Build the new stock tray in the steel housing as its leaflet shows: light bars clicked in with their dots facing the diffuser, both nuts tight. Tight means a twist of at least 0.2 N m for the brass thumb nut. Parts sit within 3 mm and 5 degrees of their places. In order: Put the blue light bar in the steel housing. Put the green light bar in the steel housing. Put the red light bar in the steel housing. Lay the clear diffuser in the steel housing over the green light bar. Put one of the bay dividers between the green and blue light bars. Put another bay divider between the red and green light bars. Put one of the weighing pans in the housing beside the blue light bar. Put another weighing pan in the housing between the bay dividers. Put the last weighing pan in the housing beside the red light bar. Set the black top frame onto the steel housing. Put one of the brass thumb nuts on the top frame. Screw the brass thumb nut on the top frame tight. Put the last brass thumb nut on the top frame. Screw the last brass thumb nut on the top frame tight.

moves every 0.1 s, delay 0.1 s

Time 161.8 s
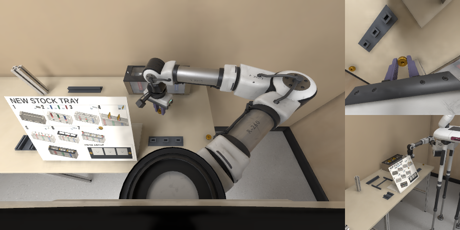C557 R486628339500600499414500550024e570559306 E500557

R487446507500501500500
R480451518
R472464531
R468478540
R466492545
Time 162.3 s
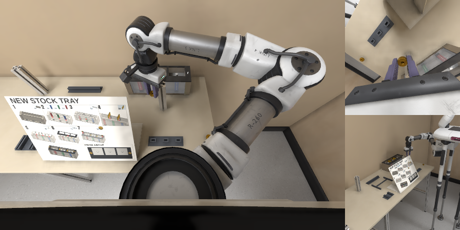C557 R480601342500600499414500551024e563547311 E500557

R466501547
R465506549
R465508550
R467509550
R468509550501501500500
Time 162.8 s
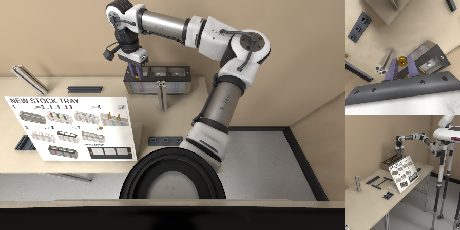C557 R461599368500600498414501551024e542547327 E500557

R468509549
R468510548
R468511548
R470512546
R477519535
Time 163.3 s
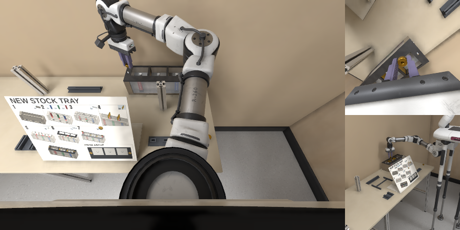C557 R445603392500600498415501552024e516552338 E500557

R485525523
R494522512
R499515504
R500508501
R500506500501500500500
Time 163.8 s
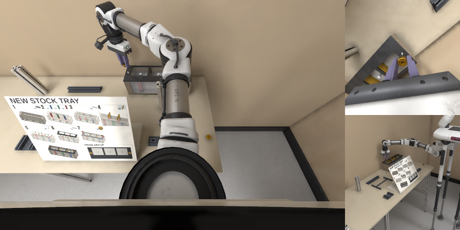C557 R438612403500600499415500552024e503558340 E500557

hold
hold
hold
R501507500
R501513500
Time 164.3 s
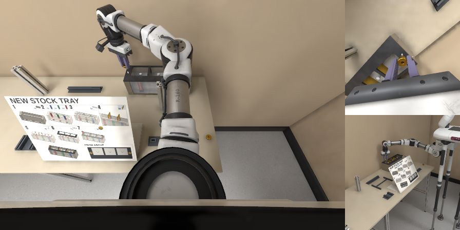C557 R437614403500600500415500552024e504559340 E500557

R501513500
R500507500
R500505500
R500505500
hold
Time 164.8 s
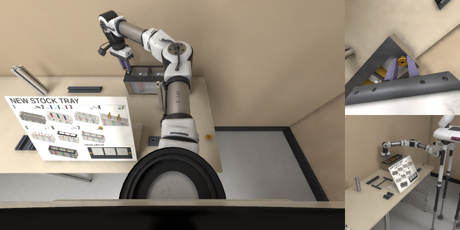C557 R438619403500600500415500552024e504561341 E500557

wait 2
R500500500
R500502500
R500504500
R500505500
R500505500
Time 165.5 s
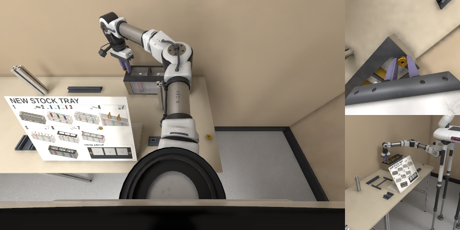C557 R438620403500600500415500552024e504562341 E500557

R500504500
R500504500
R500500500
hold
hold
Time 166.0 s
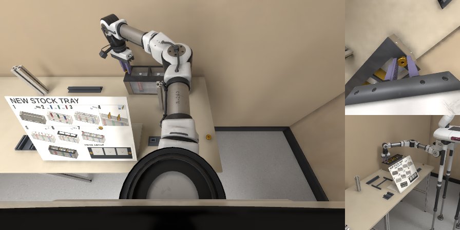C557 R438621403500600500415500552024e504563341 E500557

hold
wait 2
R500500501500520500500
R500500501500540500500
R500501501500550500500
R500501500500551500500
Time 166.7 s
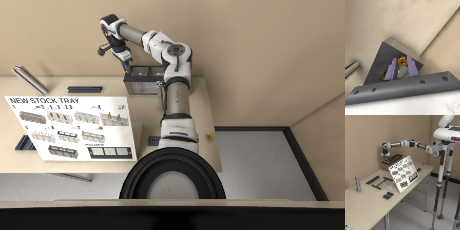C557 R438621403500600500431500572024e504562341 E500557

R500501500500551500500
R501501500500551500500
R501501500500551500500
R501501500500551500500
R501501500500551500500
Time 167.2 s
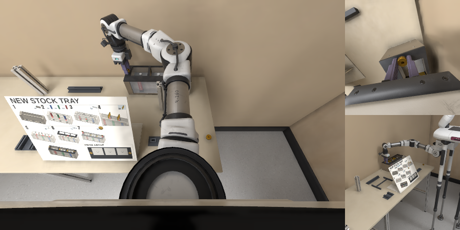C557 R438622403499600500523500597024e504561341 E500557

R501501500500548500500
R501501500500532500500
hold
hold
hold
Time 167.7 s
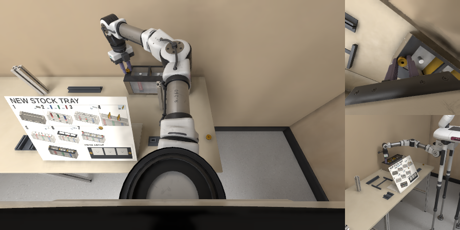C557 R438622402499600500570500571024e504560340 E500557

R500500500500500500500
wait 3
R500500500500500500514
R500500500500500500509
hold
hold
R500500500500492500500
R500501500500473500500
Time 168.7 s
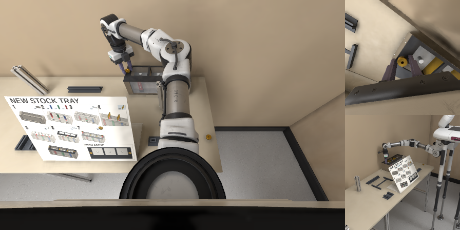C557 R438622402500600500570500571033e503560340 E500557

R500501500500456500500
R500501500500449500500
R500500500500448500500
R500500500500448500500
R500500500500447500500
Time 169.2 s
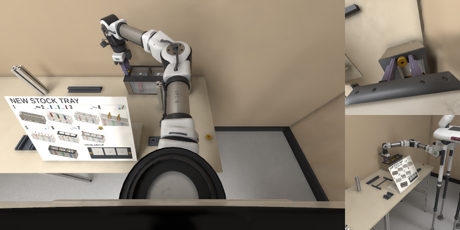C557 R438622403499600500499500600033e504561341 E500557

R500500500500447500500
R500500500500448500500
R500500500500448500500
R500500500500448500500
R500500500500448500500
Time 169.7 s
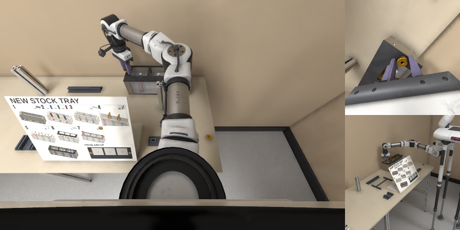C557 R438622403500600500420500560033e504563341 E500557

R500500500500448500500
R500500500500448499500
R500500500500448499500
R500500499500448500500
R500500500500455500500
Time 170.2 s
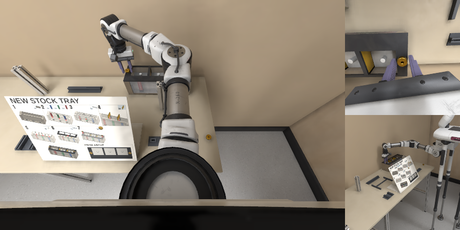C557 R437622403501600500404501472033e504564341 E500557

R501500500500474500500
hold
hold
R500500500500500500467
hold
hold
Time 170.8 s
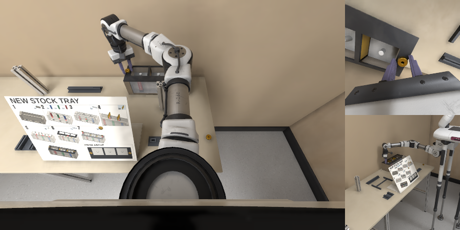C557 R437622403501600500418500443033e504564341 E500557

hold
hold
hold
R500500500500508500500
R500500500500527500500
R500500500500543500500
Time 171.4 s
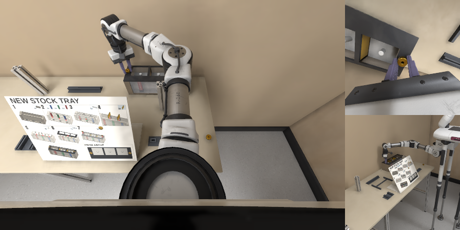C557 R437622403501600500416500446025e504564341 E500557

R500500500500551500500
R500500500500552500500
R500500500500552500500
R500501500500552500500
R500501500500553500500
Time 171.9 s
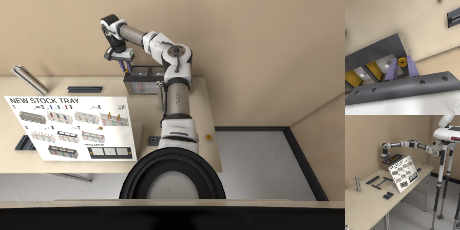C557 R438622403500600499404500527024e504563341 E500557

R500501501500553500500
R500501500500552500500
R500501500500552500500
R500501500500552500500
R500500500500552500500
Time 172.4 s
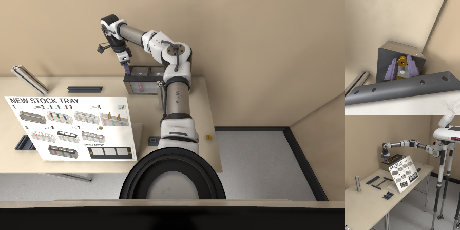C557 R438622403500600499464500593024e504562341 E500557

R500500500500552500500
R500501500500552500500
R500501500500552500500
R500501500500545500500
R500501500500526500500
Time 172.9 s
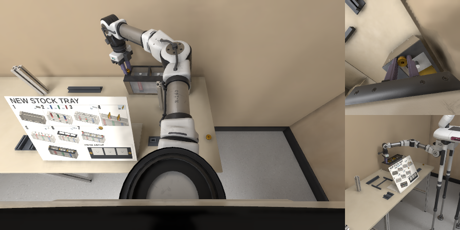C557 R438622402499600500552500586024e504561341 E500557

R500501500500509500500
hold
hold
R500501500500500500514
R500501500500500500508
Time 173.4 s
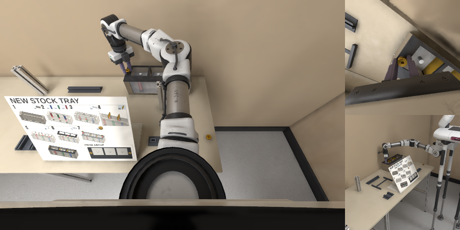C557 R438622402499600500570500571024e504560340 E500557

hold
R500500500
hold
hold
R500500500500492500500
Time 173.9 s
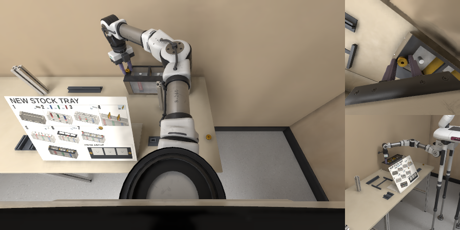C557 R438622402499600500570500571032e504560340 E500557

R500500500500473500500
R500500500500456500500
R500500500500449500500
R500500500500448500500
R500500500500448500500
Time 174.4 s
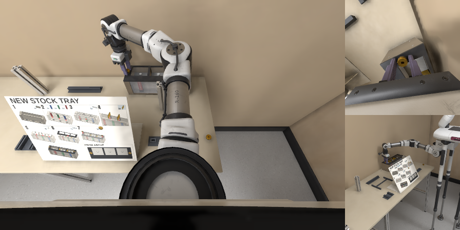C557 R438622402499600500526500596033e504561341 E500557

R500500500500448500500
R500500500500448500500
R500500500500448500500
R500500500500448500500
R500500500500448500500
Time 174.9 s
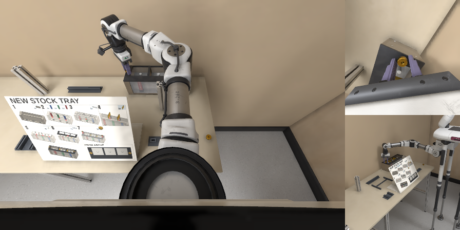C557 R438622403500600499432500574033e504562341 E500557

R500500500500448500500
R500500500500448500500
R500500500500447500500
R500500500500447500500
R500500500500448500500
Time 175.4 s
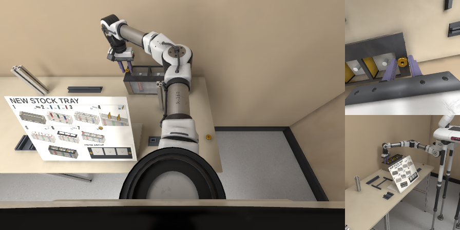C557 R437622403500600500400500490033e504564341 E500557

R500500500500456500500
R500501500500474500500
hold
hold
R500500500500501500467
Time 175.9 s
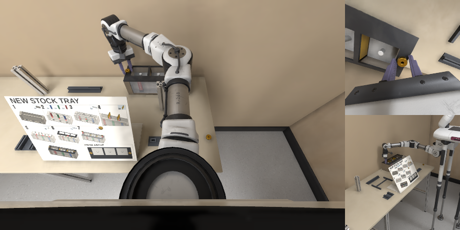C557 R437622403500600500418500443032e504564341 E500557

hold
hold
hold
hold
hold
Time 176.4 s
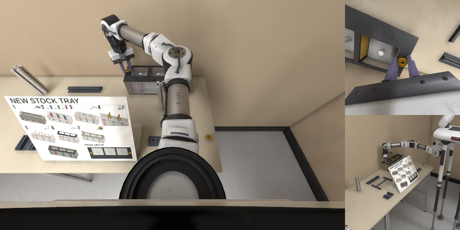C557 R437622403500600500417500444024e504564341 E500557

R500500500500507500500
R500500500500526500500
R500500500500543500500
R500500500500551500500
R500500500500552500500
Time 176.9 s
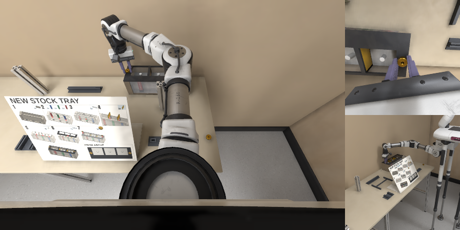C557 R437622403500600500404500473024e504564341 E500557

R500500500500552500500
R500500500500552500500
R500500500500553500500
R500500500500553500500
R500500500500552500500
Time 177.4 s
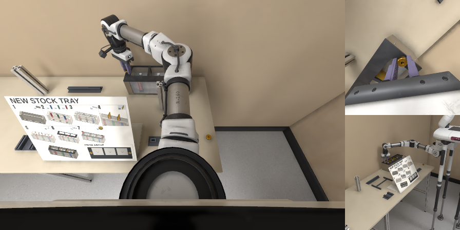C557 R438622403500600500426500567024e504563341 E500557

R500500500500552500500
R500500500500552500500
R500500500500552500500
R500500500500552500500
R500500500500553500500
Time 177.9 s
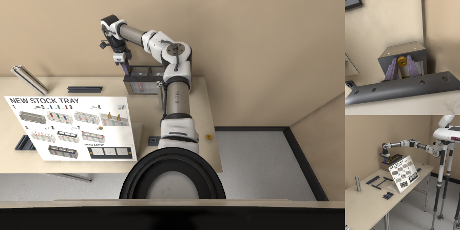C557 R438622403500600500508500600024e504562341 E500557

R500500500500553500500
R500500500500545500500
R500500500500525500500
hold
R500500500500501500500
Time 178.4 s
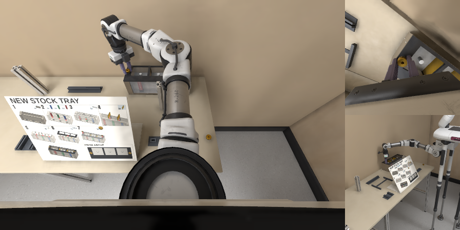C557 R438622402500600500570500572024e504560340 E500557

hold
hold
R500500500500500500514
R500500500500500500509
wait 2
R500500500500492500500
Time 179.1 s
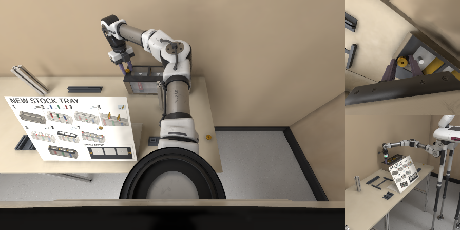C557 R438622402500600500570500571038e504560340 E500557

R500500500500473500500
R500500500500457500500
R500500500500449500500
R500500500500448500500
R500500500500448500500
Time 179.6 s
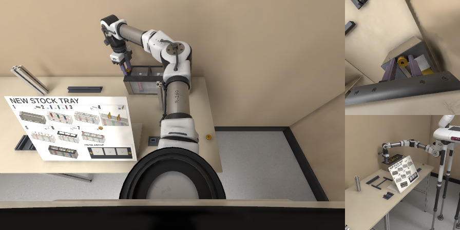C557 R438622402499600500527500596033e504561341 E500557

R500500500500448500500
R500500500500448500500
R500500500500448500500
R500500500500448500500
R500500501500448500500
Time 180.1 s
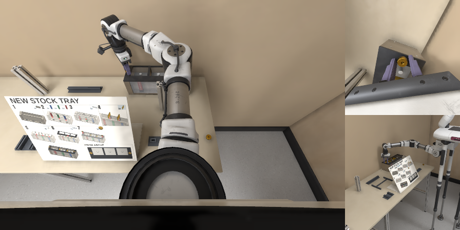C557 R438622403500600500439500580033e504563341 E500557

R500500500500448500500
R500500500500447500500
R500500500500447500500
R500500500500448500500
R500500500500448500500
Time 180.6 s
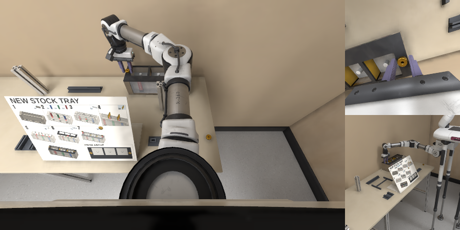C557 R437622403500600500400500499033e504564341 E500557

R500500500500456500500
R500500500500474500500
hold
hold
R500500500500501499467
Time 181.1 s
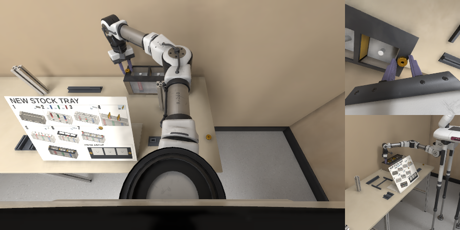C557 R437622403500600500418500443033e504564341 E500557

hold
R500500500500500500500
hold
hold
hold
